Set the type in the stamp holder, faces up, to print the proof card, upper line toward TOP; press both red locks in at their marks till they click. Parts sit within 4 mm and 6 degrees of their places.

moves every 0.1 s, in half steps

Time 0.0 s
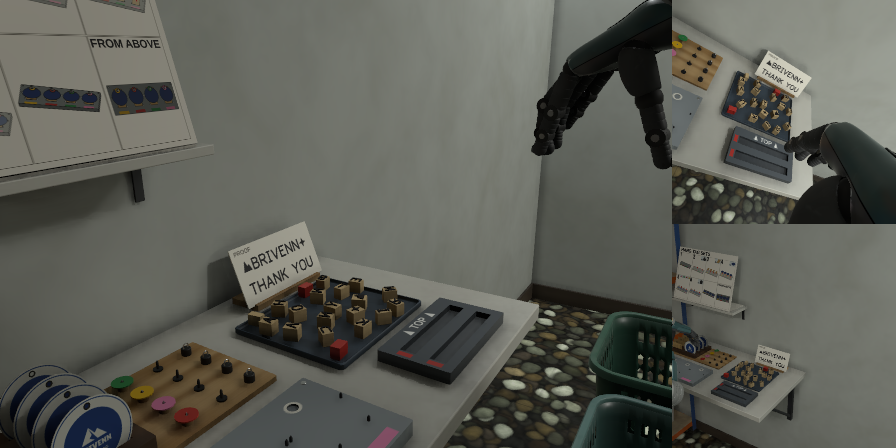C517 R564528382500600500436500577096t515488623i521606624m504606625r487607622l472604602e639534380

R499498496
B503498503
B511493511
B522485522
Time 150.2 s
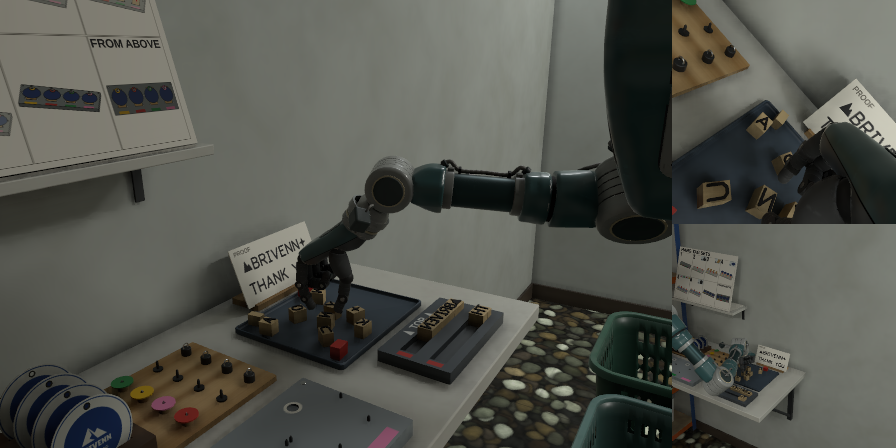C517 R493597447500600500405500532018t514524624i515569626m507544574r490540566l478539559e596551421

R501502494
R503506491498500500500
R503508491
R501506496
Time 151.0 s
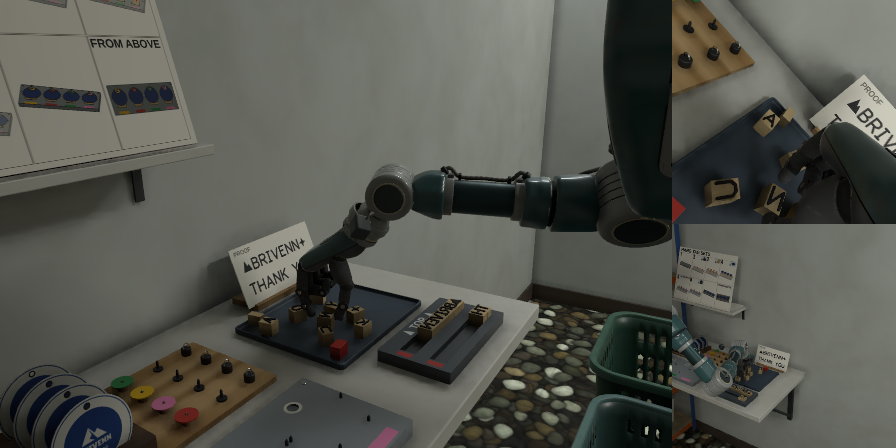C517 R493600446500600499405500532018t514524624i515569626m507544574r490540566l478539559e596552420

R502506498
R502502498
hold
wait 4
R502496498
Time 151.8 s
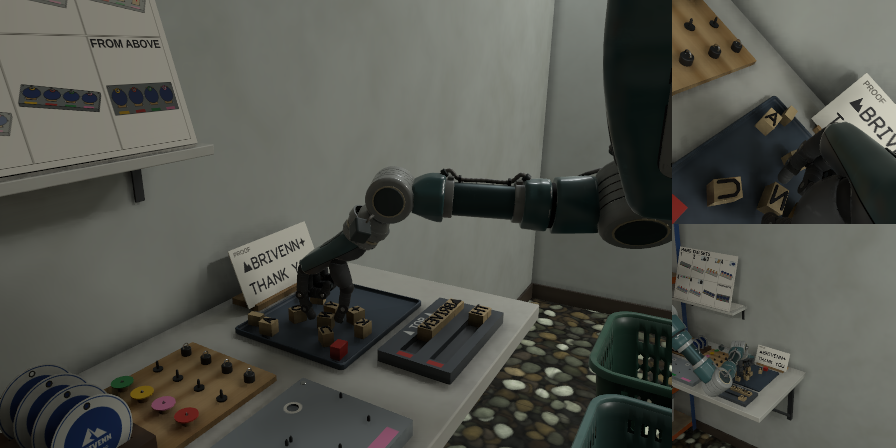C517 R493601445500600499405500532018t514524624i515569626m507544574r490540566l478539559e596552420

hold
hold
hold
Rt501505500i500495500
Ri500494500
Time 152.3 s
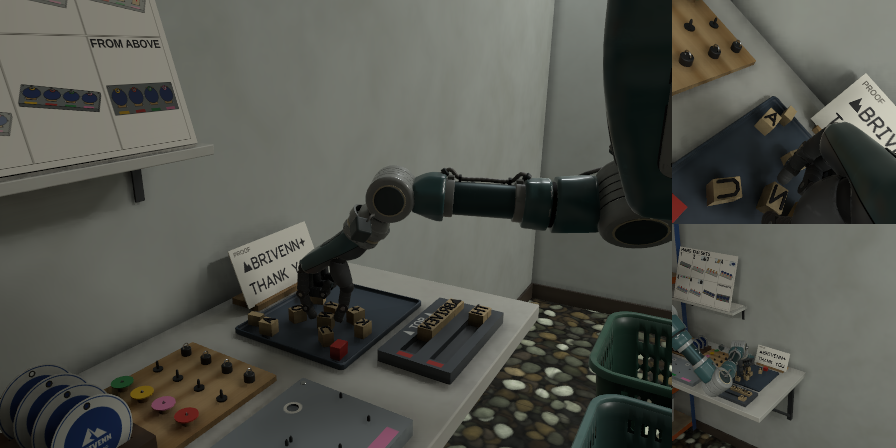C517 R493601445500600499405500532016t515525624i515568626m507544574r490540566l478539559e597552420

Rt500505500i500494500
Rt500505500i501493500
Rt500503499i501495499
Rt501507498i501492497m500500498r500500498l501501499
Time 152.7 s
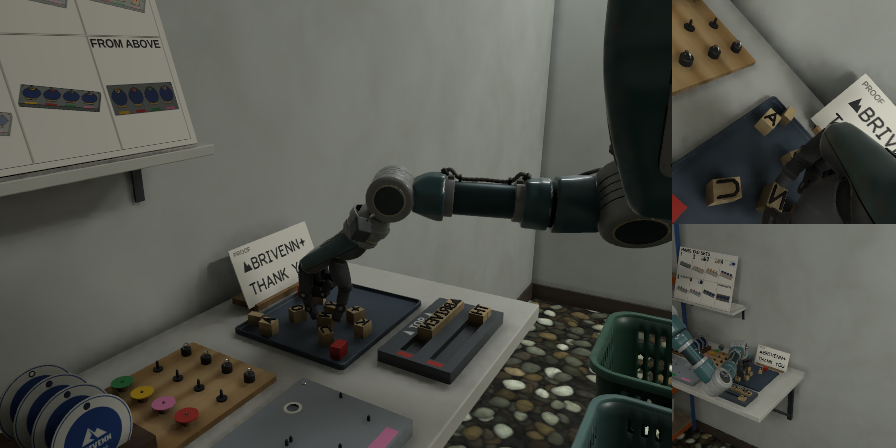C517 R493601445500600500405500532011t515528625i515564626m507544574r490540566l478539559e597552420

Rt501511497i501490496m500500497r500500497l501501497
Rm500500497r500500497
Rt501512497i502490497m500500497r500500497l501500498
Rm500500497r500500497l500500498
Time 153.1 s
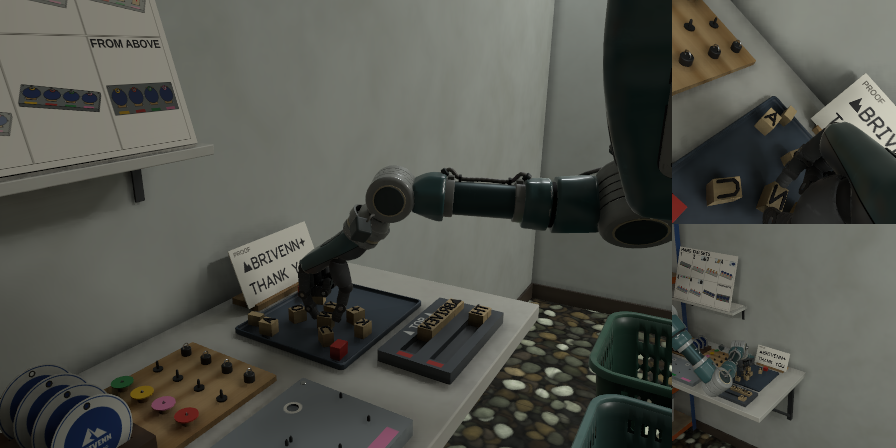C517 R493601445500600499405500532010t515529624i516563625m507544570r490540562l479540556e597552420

Rm500500497r500500497l500500498
R500496498
R500484498t501511497m500500497r500501497l500501498
R499474496
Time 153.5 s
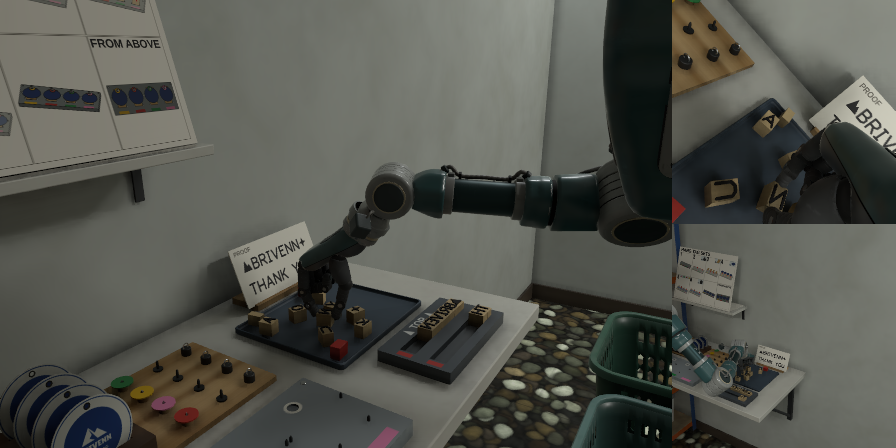C517 R493599446500600500405500532010t515529624i516563625m507544567r490541559l479540553e597551420

R499470496m500500497r500501498l500501498
R503472495
R508472497m500501497r500501498l500501499
R517476491500504500500
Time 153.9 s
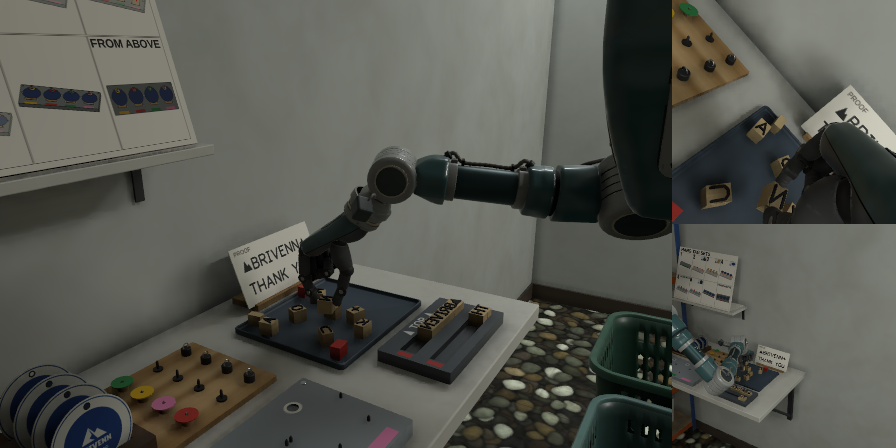C517 R494593445500600500405500532010t515529624i516563625m507545563r490542557l478541552e597550422

R533484482502508500500
R550496471502512500500r499501499l500500499
R558500470500514500500
R558500472500514498500
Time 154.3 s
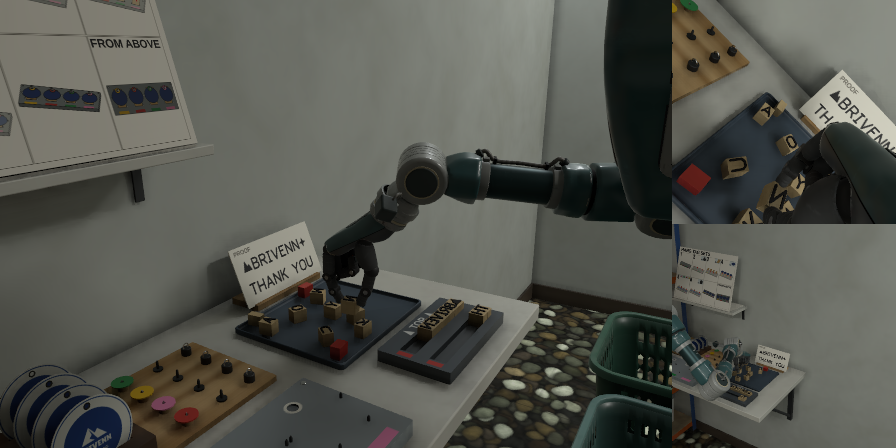C517 R505592440500600500409500541010t515529624i516563625m507545562r490542556l478542551e607548418

R558500472500514498500
R558500470500514498500
R558500470502514498500
R558500472502514498500e551496457
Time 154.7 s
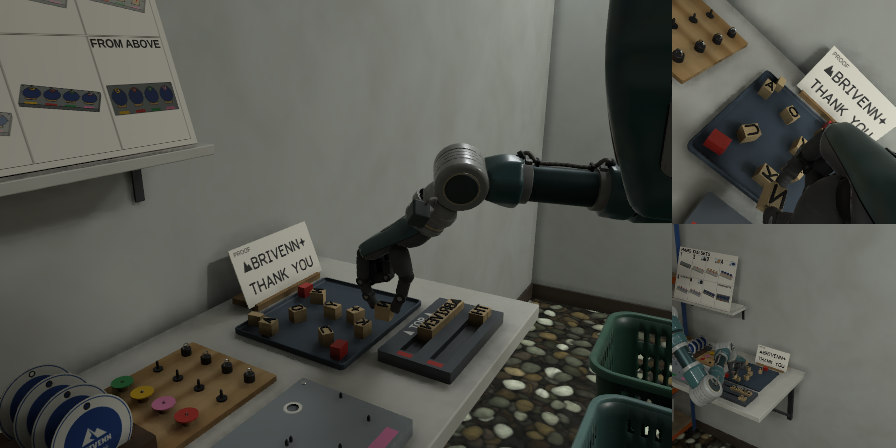C517 R517592434501600501413501550010t515529624i516563625m507545562r490542556l478542551e619547412

R558500472500514500500
R554502472500514500500
R543510478500510498500
R530518485500506498500
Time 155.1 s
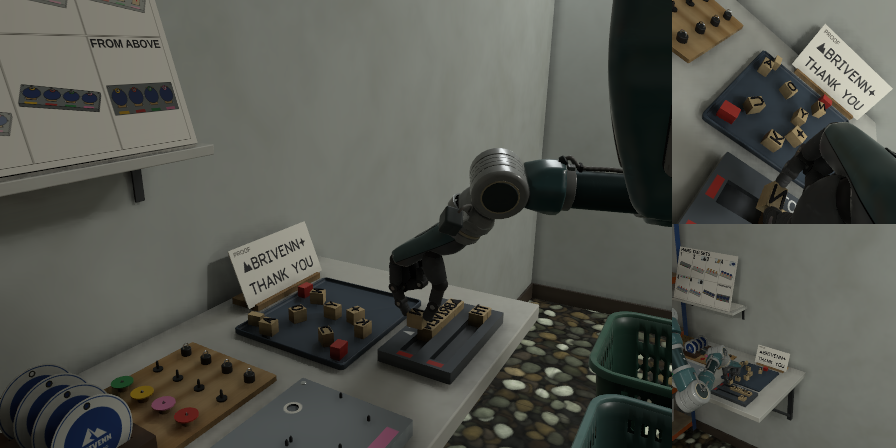C517 R528593429501600500418501557010t515529624i516563625m507545562r490542556l478542551e628546401

R515524491
R504522497t502511497r500501500
R500512498
hold
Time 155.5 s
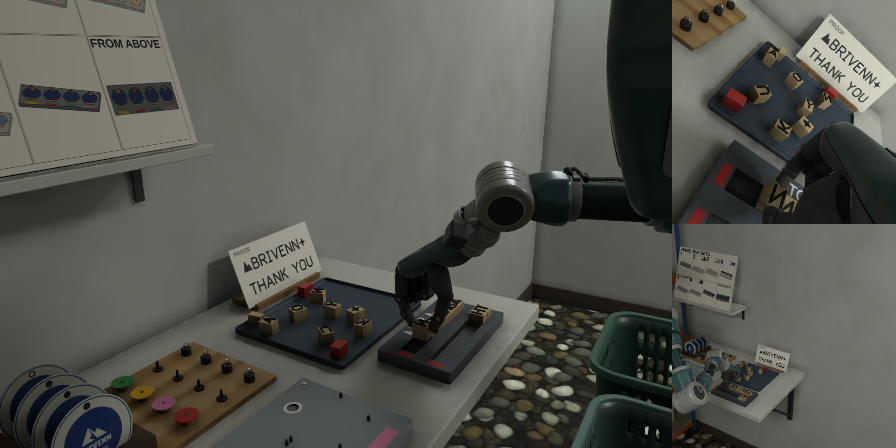C517 R529597429501600500418501558010t516529624i516563625m507545562r490543556l478542551e630546398

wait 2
R498500498
R498500498502500500500
R498500498
R498502498504500499500
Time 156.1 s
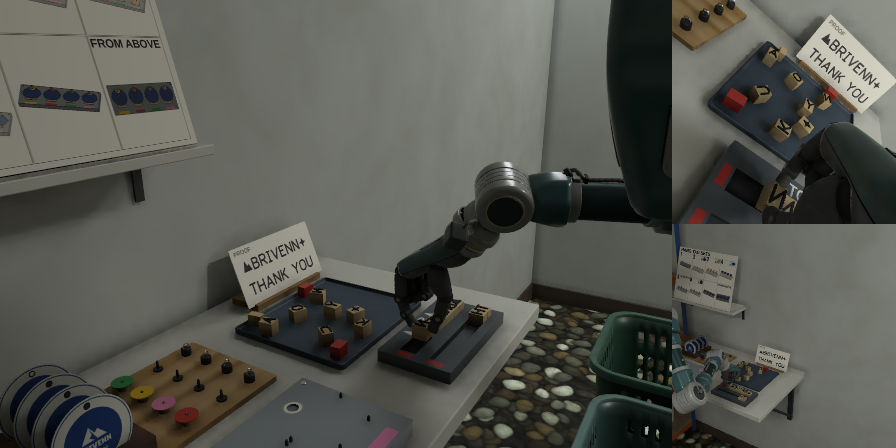C517 R529597429501600501418501558010t516529624i516563625m507545562r490543556l478542551e630546398

R498504500
R498504498
R498504498
R500504498
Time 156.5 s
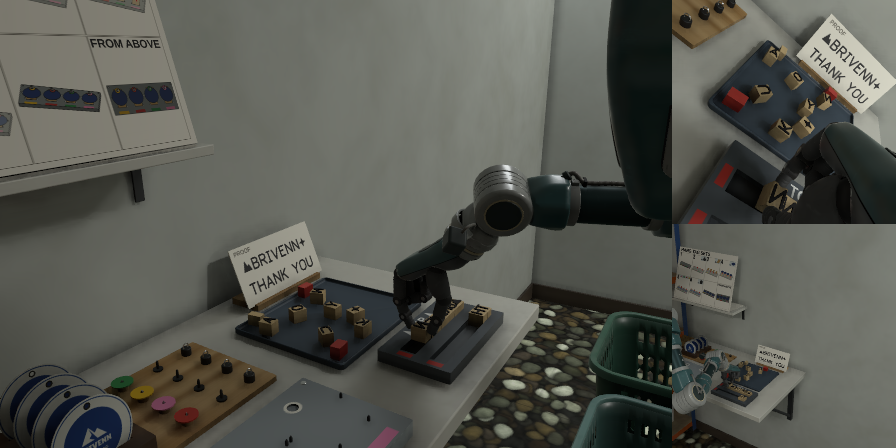C517 R529598429502600502418500558010t516529624i516563625m507545562r490543556l478542551e629547398

R500506498
R500508498
R500506498
R502506498
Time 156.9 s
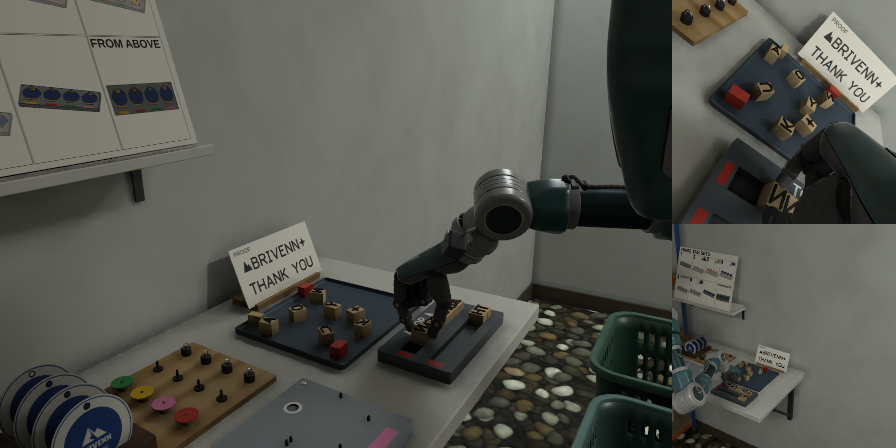C517 R529599429502600502418500558010t516529624i516563625m507545562r490543556l478542551e629547397

R502504500
hold
R500500500
hold
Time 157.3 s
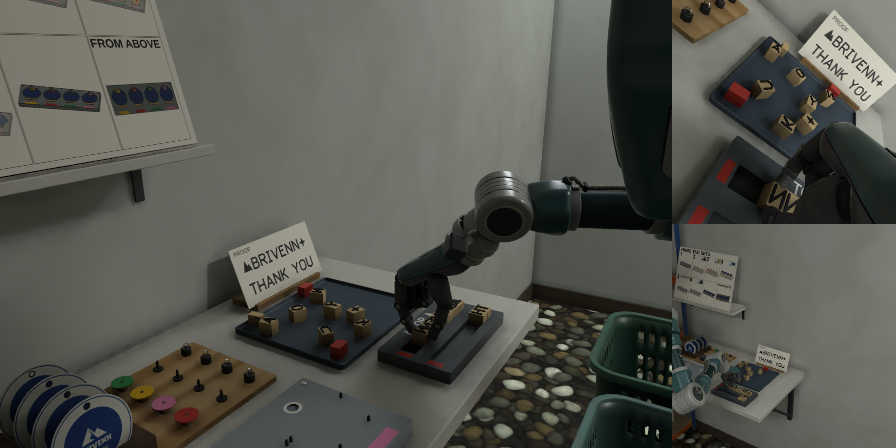C517 R529600429502600502418500558010t516529624i516563625m507545562r490543556l478542551e629547397

hold
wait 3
R498500498
hold
hold
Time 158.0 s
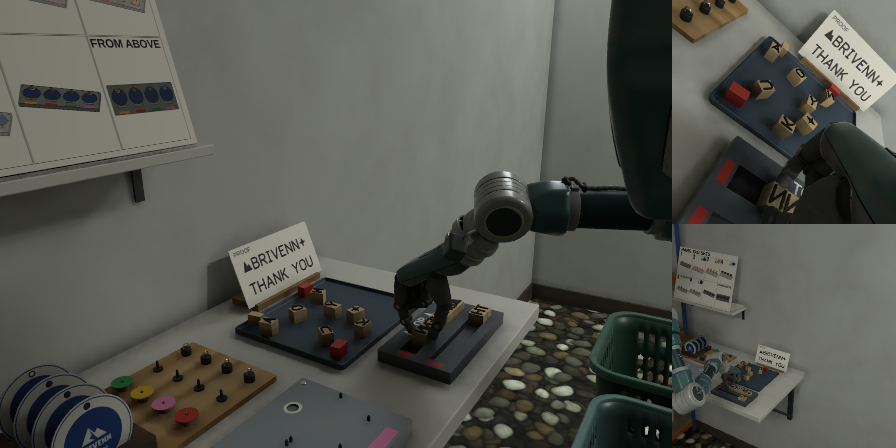C517 R529600429502600502418500558010t516529624i516563625m507545562r490543556l478542551e629547397

R500500498t501510498i500491498
Rt500504499i500496499
Rt500499500i501500500
Rt500499500i501501500
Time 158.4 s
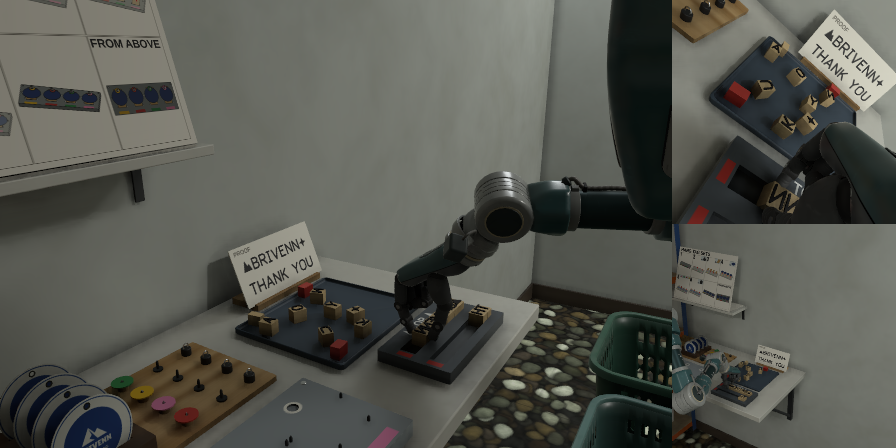C517 R529600429502600502418500558011t516528624i515564626m507545562r490543556l478542551e629547397

Rt500499500i500501500
Rt500498500i500502500
hold
Ri500502500m500500501
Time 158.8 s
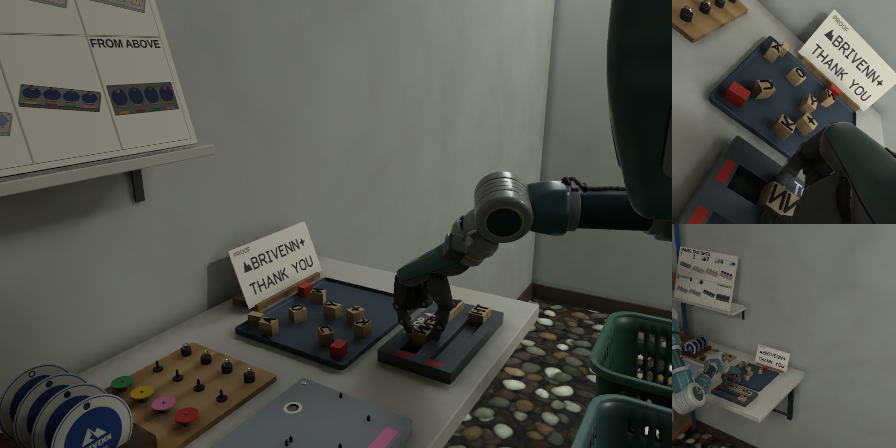C517 R529600429502600502418500558015t516526624i516566626m507545562r490543556l478542551e629547397

Rm500499505r500499502l500499501
Rm499499506r500498506l501498505
Ri499501500m499500506r500499504l500499504
Rm500500506r500499506l501499506
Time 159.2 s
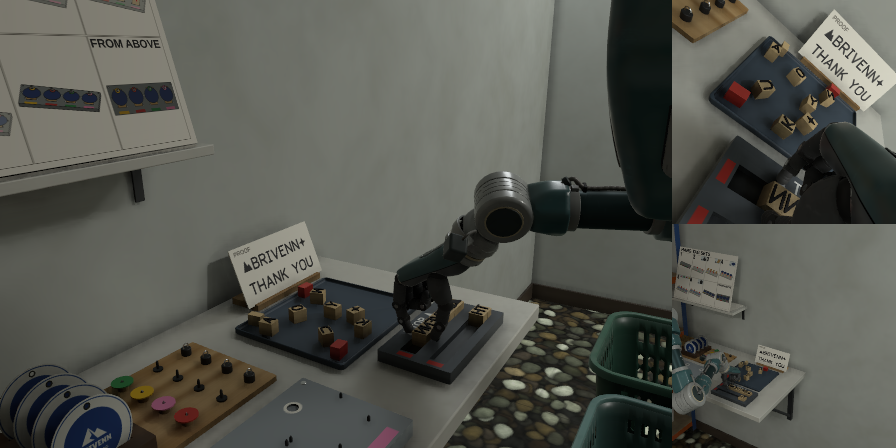C517 R529600429502600502418500558016t516525624i515568626m506544569r490542560l478540555e629547397

Rt499500500m500499505r500499505
Rl501499504
R500492498m500500502r500500502
R500484498r500500501l500500501
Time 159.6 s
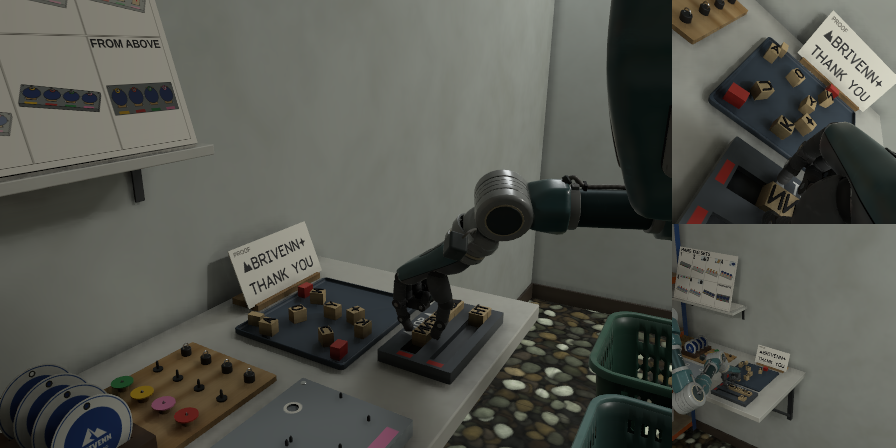C517 R529599429502600502418500558015t515525624i515568626m506543573r490541565l479539559e629547397

R500476498
R498472498500498500500
R490476504500490500500
R481486509500480500500
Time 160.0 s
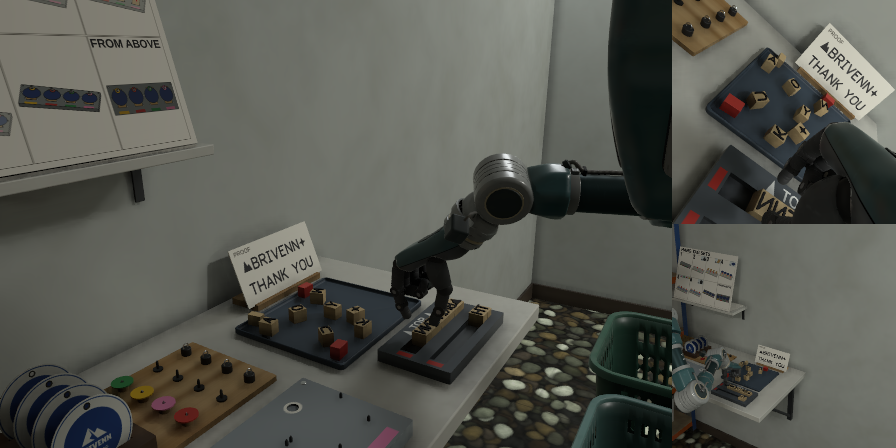C517 R528594430502600502416500554016t515525624i515568626m507543574r490541566l479539560e630545401

R476492516500470500500
R479496518498466500500
R479498518498466500500
R476500516498466500500i500501500
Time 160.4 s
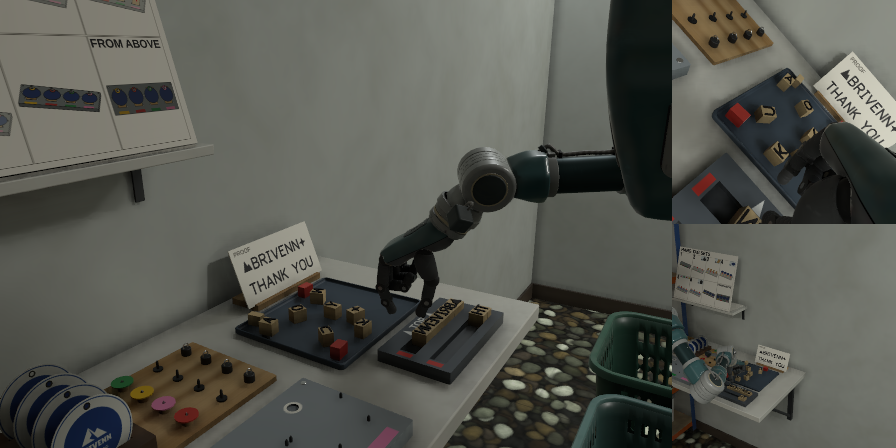C517 R523593434501600502405501531016t515525624i515568626m507543574r490541566l479539560e627537414

R476500516500466502500t500499500
R478498516500466502500
R478498516498466500500
R479498518498466500500
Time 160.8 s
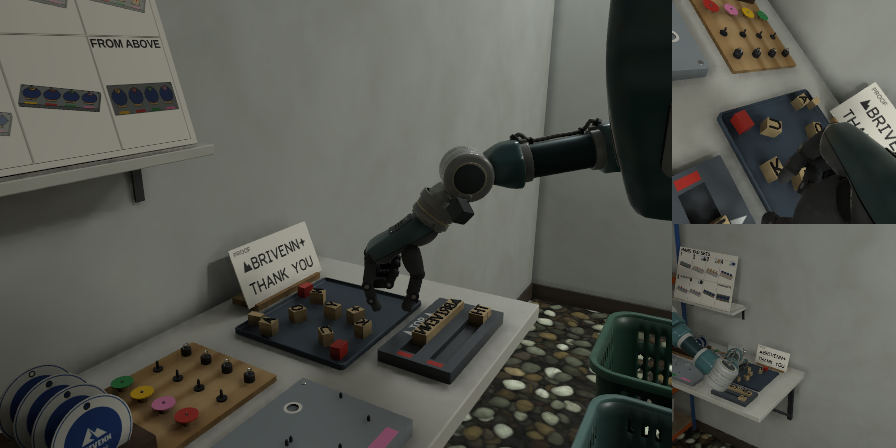C517 R518593438501600501400501506017t515524624i515569626m507544574r490541566l479539560e622527427

R479500520500466502500
R479498518500468502500
R479498518498468500500t500499500i500501500
R478498516498466500500
